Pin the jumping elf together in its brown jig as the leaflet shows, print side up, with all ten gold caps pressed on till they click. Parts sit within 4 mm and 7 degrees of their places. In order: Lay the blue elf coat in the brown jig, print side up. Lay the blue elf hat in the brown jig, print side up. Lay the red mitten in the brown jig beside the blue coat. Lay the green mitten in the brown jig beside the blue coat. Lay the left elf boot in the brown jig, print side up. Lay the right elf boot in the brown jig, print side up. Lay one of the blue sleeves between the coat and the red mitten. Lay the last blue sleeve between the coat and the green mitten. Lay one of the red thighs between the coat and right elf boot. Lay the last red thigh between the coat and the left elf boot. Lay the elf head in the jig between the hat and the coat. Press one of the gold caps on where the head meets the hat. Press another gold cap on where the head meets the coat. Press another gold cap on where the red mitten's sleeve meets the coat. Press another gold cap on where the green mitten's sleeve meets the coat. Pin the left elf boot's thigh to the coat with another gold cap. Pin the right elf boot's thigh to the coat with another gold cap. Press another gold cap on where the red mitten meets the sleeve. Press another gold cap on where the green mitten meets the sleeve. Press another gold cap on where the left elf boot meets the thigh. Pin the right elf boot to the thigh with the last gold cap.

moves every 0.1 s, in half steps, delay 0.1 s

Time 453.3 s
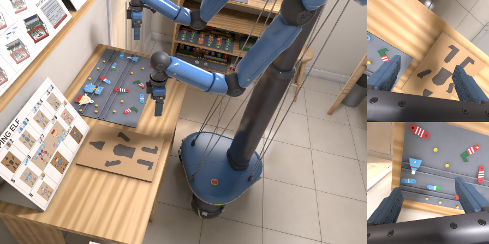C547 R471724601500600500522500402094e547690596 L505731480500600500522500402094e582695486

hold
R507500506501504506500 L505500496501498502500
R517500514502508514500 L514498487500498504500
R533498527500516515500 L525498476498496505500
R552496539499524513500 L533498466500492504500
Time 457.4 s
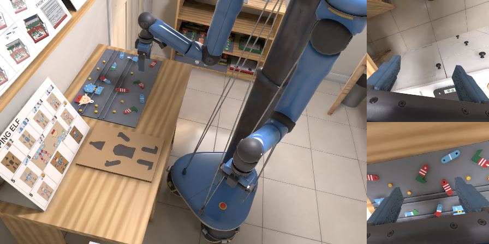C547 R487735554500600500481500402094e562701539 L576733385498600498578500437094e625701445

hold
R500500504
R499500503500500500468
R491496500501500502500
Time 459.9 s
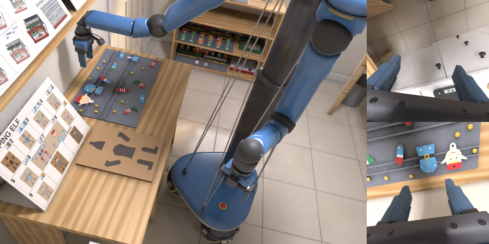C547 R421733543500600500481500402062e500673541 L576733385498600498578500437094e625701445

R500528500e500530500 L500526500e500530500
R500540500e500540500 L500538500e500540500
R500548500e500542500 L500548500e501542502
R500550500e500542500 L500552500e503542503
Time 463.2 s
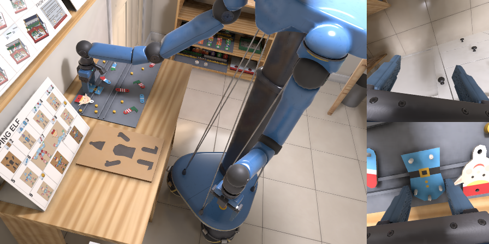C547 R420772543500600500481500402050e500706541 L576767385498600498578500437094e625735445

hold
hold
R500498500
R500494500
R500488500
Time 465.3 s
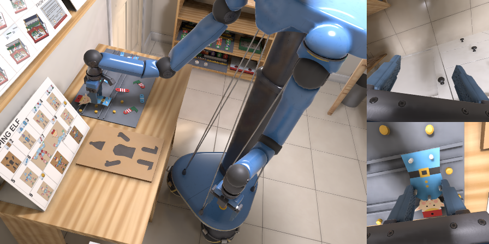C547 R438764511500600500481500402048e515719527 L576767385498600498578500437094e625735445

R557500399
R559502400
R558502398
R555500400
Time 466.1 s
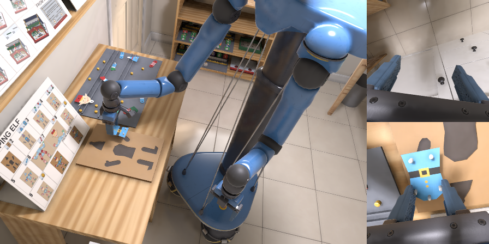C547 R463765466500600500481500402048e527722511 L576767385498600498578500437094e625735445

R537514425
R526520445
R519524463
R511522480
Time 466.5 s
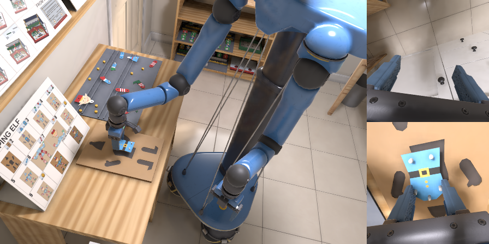C547 R470769453500600500481500402048e529720506 L576767385498600498577500437094e625735445

R504516489
R503508497
R502502499
hold
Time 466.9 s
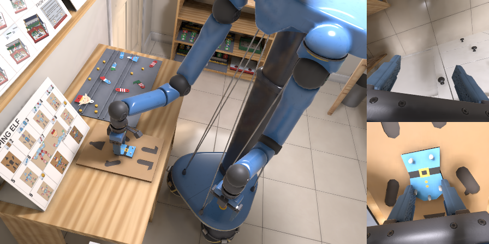C547 R471771452500600500481500402048e530720505 L576767385498600498578500437094e625735445

hold
R500504500
R500508500
R500508500
R503506501
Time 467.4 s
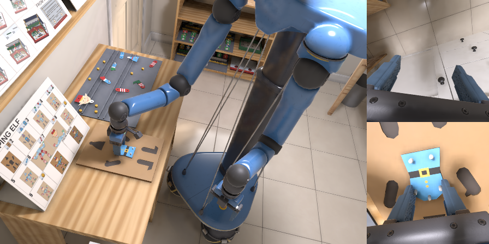C547 R471773452500600500481500402048e530720505 L576767385498600498578500437094e625735445

R501504502
R499502503
hold
R498500501
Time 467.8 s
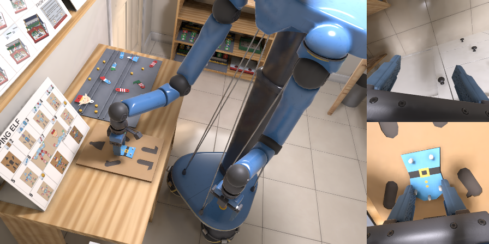C547 R471774452500600500481500402048e530721505 L576767385498600498578500437094e625735445

R500500500
R502500499
hold
hold
R501500502
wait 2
R500500500500500500514
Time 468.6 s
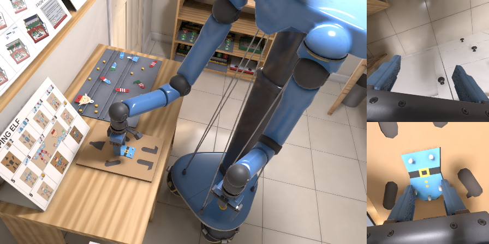C547 R471774452500600500481500402048e530721505 L576767385498600498578500437094e625735445

hold
hold
L500500500
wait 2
R500496500
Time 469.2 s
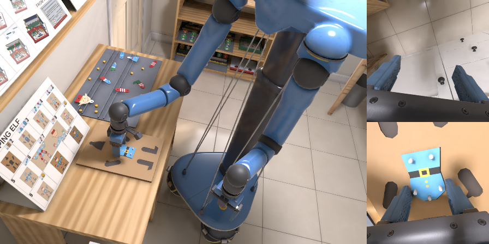C547 R471774452500600500481500402062e530721505 L576767385498600498577500437094e625735445

R500492500
R500486500
R500478500
R500472500
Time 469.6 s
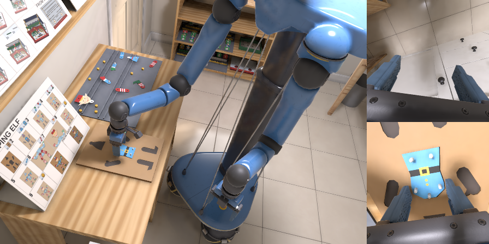C547 R471771452500600500481500402062e530720505 L576767385498600498578500437094e625735445

R500468500
R502474499
hold
hold
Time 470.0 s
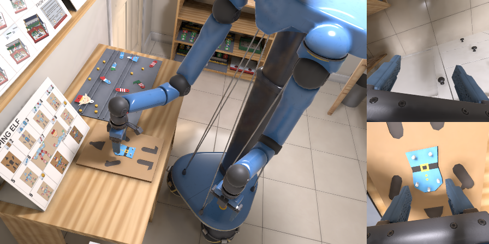C547 R471766451500600500481500402062e529720505 L576767385498600498578500437094e625735445

hold
R500494515500496500460
R500490535500492500460
R501492558500490500460
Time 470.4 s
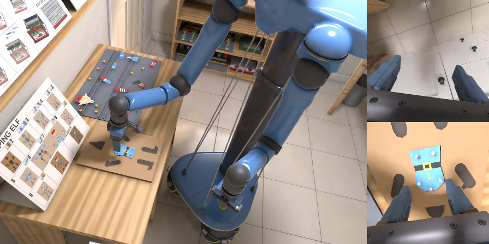C547 R471765455500600500484500401061e530721507 L576767385498600498577500437094e625735445

R502494580500486500460
R503498601500482500473
R504500616500478500500
R503500618500478504500
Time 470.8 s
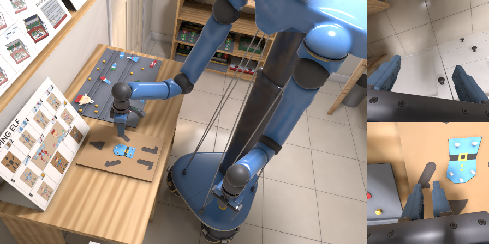C547 R471764476500600499497499400020e536728519 L576767385498600498577500437094e625735445

R500500620499478507500
R498500621501478506500
R498498621501478506500
R500498620502478506500
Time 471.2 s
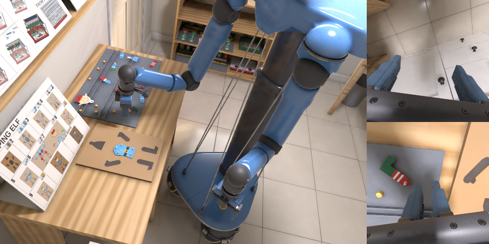C547 R471764503495600497514498401020e544732531 L576767385498600498578500437094e625735445

R502498619504478505500
R502500621506478504500
R501502622505478502500
R502502621505478502500
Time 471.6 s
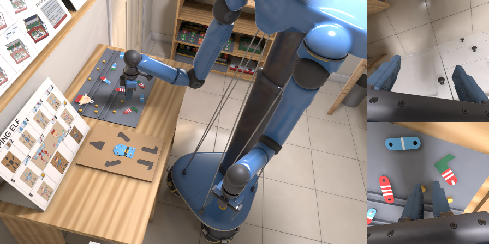C547 R471764529492600498531501405020e550734537 L576767385498600498578500437094e625735445

R502500621507478501500
R499500623508478499500
R497500623506478498500
R499500624506478498500
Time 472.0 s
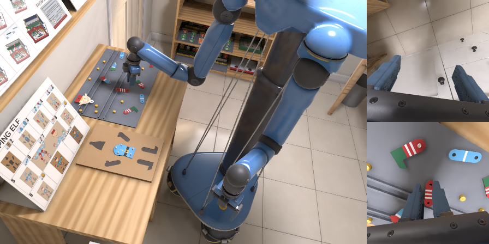C547 R471764556493600500547503412020e549733542 L576767385498600498578500437094e625735445

R501500624505478496500
R501500622505478496500
R500498620502478495500
R500498620501478493500
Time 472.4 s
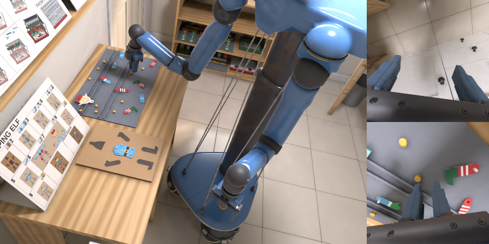C547 R471764583496600501561503421020e542731550 L576767385498600498578500437094e625735445

R502500619501478493500
R503502608500480496500
R502504591498484496500
R500506565501488497500
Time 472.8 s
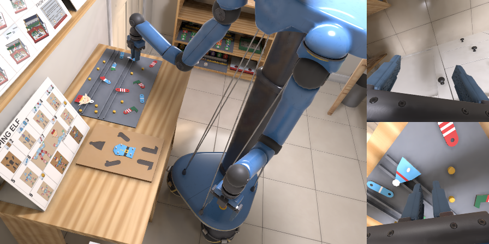C547 R472765606500600499573499431020e535726561 L576767386498600498577500437094e625735445

R499508544502492499500
R500508526
R499506513501498502500
R498504505
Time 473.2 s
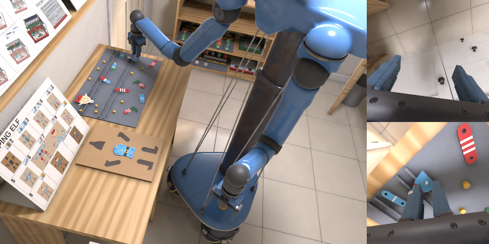C547 R472766613500600499575500434020e533725565 L576767385498600498578500437094e625735445

hold
hold
hold
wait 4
R501508497
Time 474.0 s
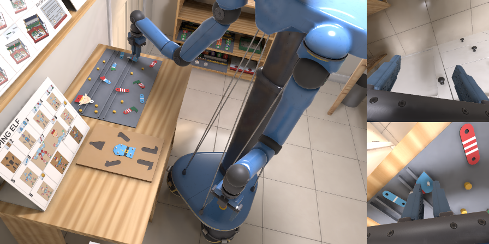C547 R472767613500600500575500434020e533725565 L576767385498600498578500437094e625735445

R501518497
R500522500
R498520501
R500516500
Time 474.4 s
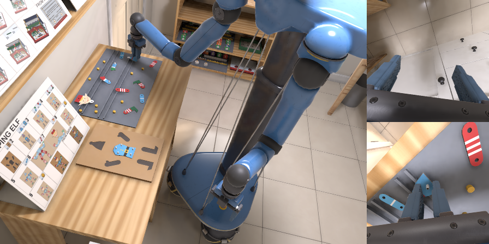C547 R472771613500600499575500434020e534725564 L576767385498600498578500437094e625735445

R500508500
R501502502
hold
R500500500
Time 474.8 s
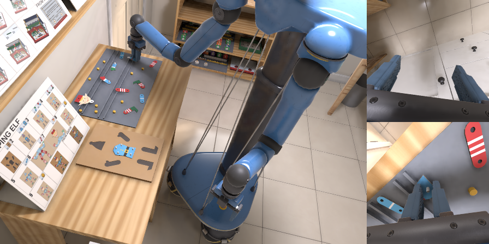C547 R472772613500600500575500434020e534725564 L576767385498600498578500437094e625735445

hold
R500500500500500500480
hold
hold
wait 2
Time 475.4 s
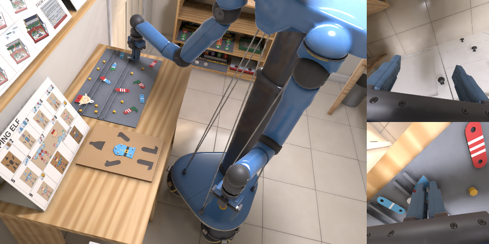C547 R472772613500600500575500434005e534725564 L576767385498600498578500437094e625735445

hold
hold
R502494499
R502490499
R502482499
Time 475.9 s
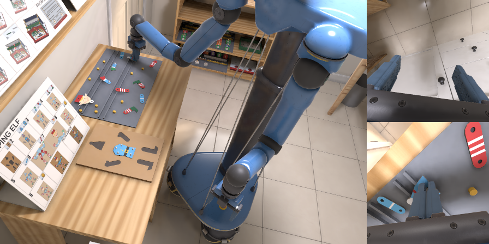C547 R472771613500600500575500434005e534725564 L576767385498600498578500437094e625735445

R500474500
R500470500
R500470500
R500482500
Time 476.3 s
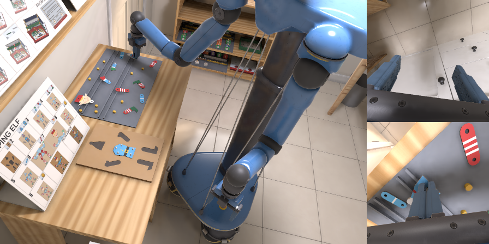C547 R472766613499600500575500434005e533725565 L576767385498600498578500437094e625735445

R500494500
hold
hold
R498500486
R496498467
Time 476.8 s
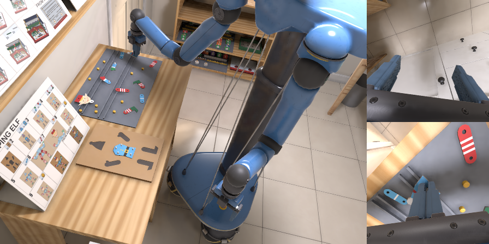C547 R472764612500600500575500434005e533725564 L576767385498600498577500437094e625735445

R493500444
R489500424
R484502402501500502500
R480502389502500504500
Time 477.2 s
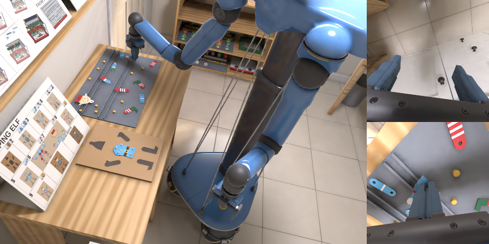C547 R470764598499600500575501434005e536728556 L576767386498600498578500437094e625735445

R481500386502500506500
R480498384501500506500
R480500384
R481504382496500502500
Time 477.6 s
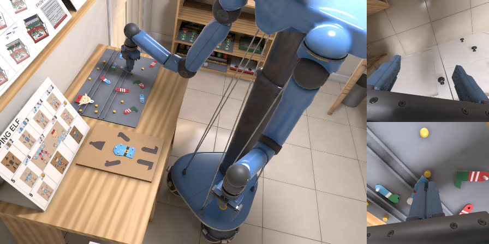C547 R466764572496600502575505434005e540731546 L576767385498600498578500437094e625735445

R483502381
R483502381
R484500383
R485498385496500500500
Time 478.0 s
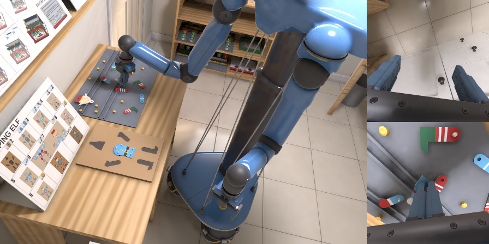C547 R462765546495600501575504434005e540731539 L576767385498600498577500437094e625735445

R485498385497500497500
R487500384498500494500
R485498385498500494500
R485498385499502494500
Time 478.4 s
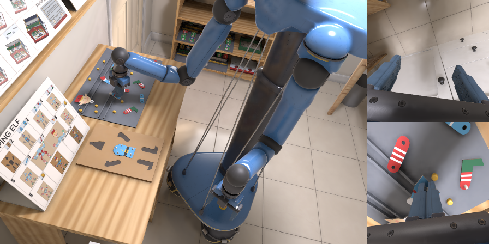C547 R460765521498600500575502434005e535729532 L576767385498600498578500437094e625735445

R481498382
R481498380
R480498382
R480500382
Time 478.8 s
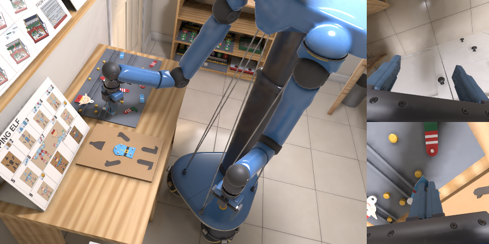C547 R456765494500600501575500433005e526724521 L576767385498600498578500437094e625735445

R481500382
R484500383
R483506396
R485512415
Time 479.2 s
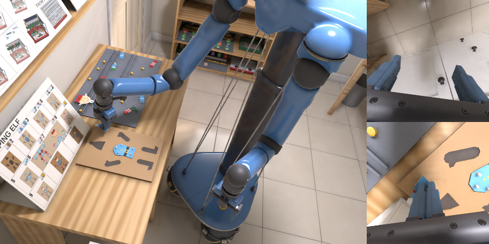C547 R452765468501600501575500433005e519715508 L576767385498600498578500437094e625735445

R491516439
R495520459
R497520477
R498514490
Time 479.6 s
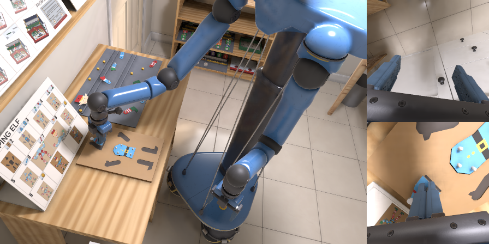C547 R451770456500600500575500433005e515710502 L576767385498600498578500437094e625735445

R499508498
hold
hold
hold
hold
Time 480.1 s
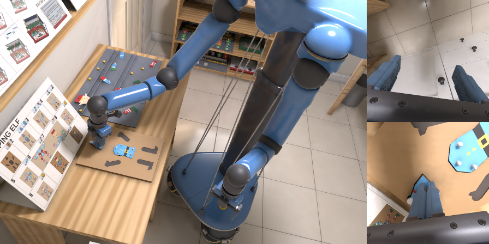C547 R450771455500600500575500433005e515710502 L576767385498600498578500437094e625735445

hold
hold
R501500502
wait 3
R500502500
R499506498
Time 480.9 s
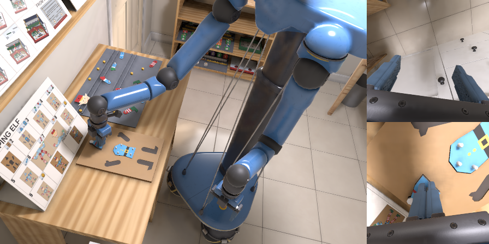C547 R451771456500600500575500433005e515710502 L576767385498600498578500437094e625735445

R500510500
R501508502
R499504503
R498502501
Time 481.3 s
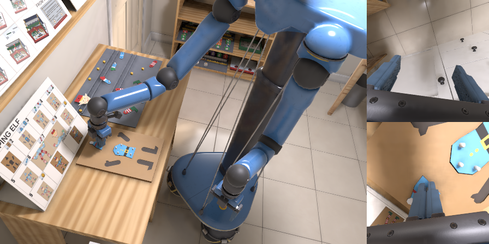C547 R450773456500600500575500434005e515710502 L576767385498600498578500437094e625735445

R499502498
R500500496
R502500499
R503500501
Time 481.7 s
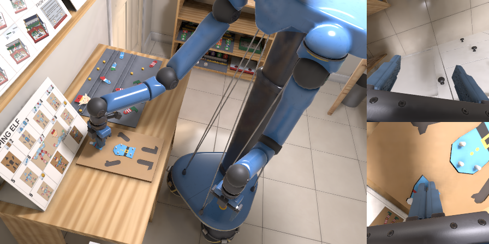C547 R450773455500600500575500433005e515710502 L576767385498600498577500437094e625735445

hold
hold
R500500500
hold
hold
R500500500500500500515
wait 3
